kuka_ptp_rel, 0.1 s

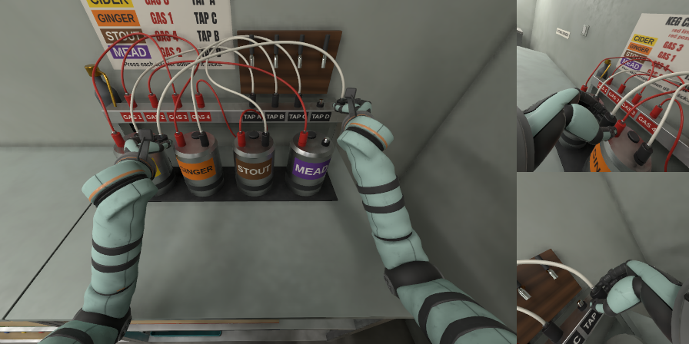R joints 53 21 -5 106 8 -86 139, 691 -224 309, 91 36 -20, 37 -93 2, 17, tips 12 24 104, 18 54 105, 3 54 105. L joints 39 16 -4 132 18 -110 137, 574 229 270, 87 -35 -34, -37 -93 -1, 17, tips 14 -24 104, 18 -54 105, 4 -54 105. Torso joints 177. Base. Head 0 32. Camera 194 0 536, 72 0 -70, 0 -100 0

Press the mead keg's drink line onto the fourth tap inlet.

R: PTP_REL {A1 1.46, A2 0.31, A3 -0.59, A4 -3.88, A5 -1.69, A6 3.91, A7 0.41}
R: GRIP(2.3)
L: PTP_REL {A1 0.37, A2 -0.34, A3 -0.31, A4 -0.01, A5 -0.24, A6 -0.17, A7 -0.02}
L: GRIP(2.4)
